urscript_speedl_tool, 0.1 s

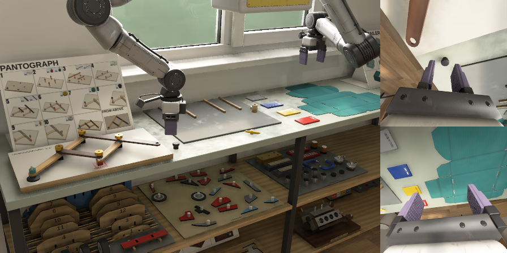R 549 410 1808, 0 100 0, 87 0 50, 94. L -52 524 1259, 0 100 0, -1 0 100, 37. Base. Camera 600, 1 38 93, 100 -2 0

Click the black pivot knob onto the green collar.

speedl(in_tool([0.000, 0.000, 0.000, 0.00, 0.00, 0.00]), a=5) # right
rq_move(0) # right
speedl(in_tool([-0.039, 0.024, 0.035, 0.00, 0.00, 0.00]), a=5) # left
rq_move(155) # left
set_base([0.000, 0.000, 0.00])
